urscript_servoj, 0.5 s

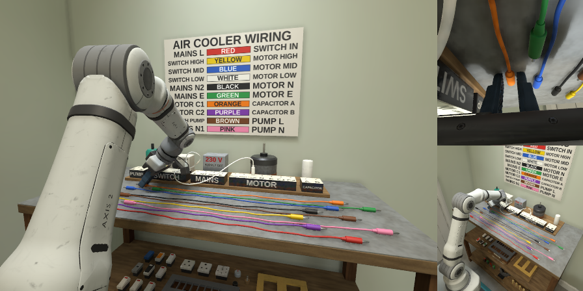R joints -7 23 91 44 66 80, 604 209 16, 2 64 -76, -100 3 0, 17. Torso joints 200. Camera -55 -208 248, 97 22 -14, 22 -97 0
servoj([-0.1202, 0.4018, 1.5919, 0.7688, 1.1603, 1.3918])
rq_move(216)
set_torso([0.200])

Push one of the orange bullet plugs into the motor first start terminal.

servoj([-0.1204, 0.3911, 1.5708, 0.7585, 1.1828, 1.4156])
rq_move(255)
